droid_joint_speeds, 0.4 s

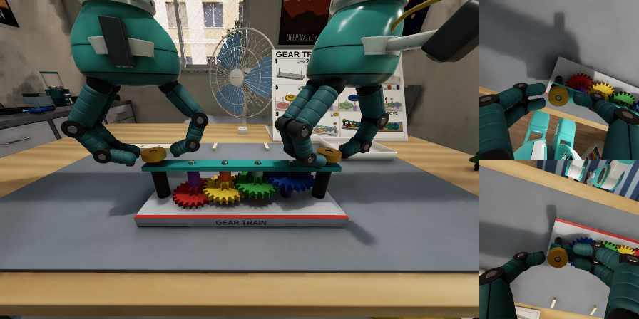R joints 118 62 -91 129 96 -75 -18, 376 -113 80, 0 -1 -100, -31 95 -1, 37, tips 0 -28 129, 12 27 131, -12 27 131. L joints 94 57 -61 127 -91 97 18, 379 110 81, -1 1 -100, 31 -95 -1, 37, tips 0 28 129, 12 -26 131, -12 -26 131. Torso joints 410. Base. Head 0 26. Camera 191 0 170, 90 0 -44, 0 -100 0

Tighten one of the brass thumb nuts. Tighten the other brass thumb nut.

[0.01, 0.04, 0.04, 0.03, 0.02, -0.02, -2.22, 0.70, 0.000, 0.000, 0.000, 0.000, 0.000, 0.000, 0.000, 0.000, 0.000, 0.04, 0.03, 0.01, 0.03, 0.04, -0.01, 2.23, 0.70, 0.000, 0.000, 0.000, 0.000, 0.000, 0.000, 0.000, 0.000, 0.000, -0.009, 0.000, 0.000, 0.000, 0.00, 0.00]
